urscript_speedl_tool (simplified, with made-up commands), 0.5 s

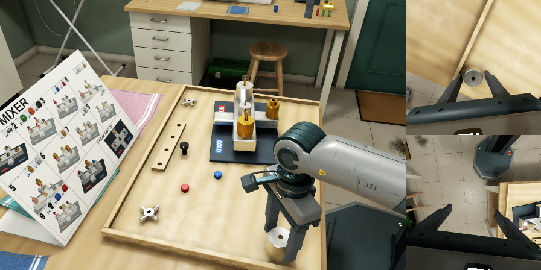R 379 423 1232, 0 100 0, -42 0 -91, 128. L 161 640 442, 0 100 0, -36 0 93, 68. Base. Camera 687, 0 63 78, 100 0 0

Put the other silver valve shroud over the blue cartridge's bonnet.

right: speedl(in_tool([0.000, 0.000, 0.000, 0.00, 0.00, 0.00]), a=5)
right: rq_move(0)
left: speedl(in_tool([0.001, 0.005, -0.010, 0.01, -0.01, 0.00]), a=5)
left: rq_move(173)
set_base([0.000, 0.000, 0.000])
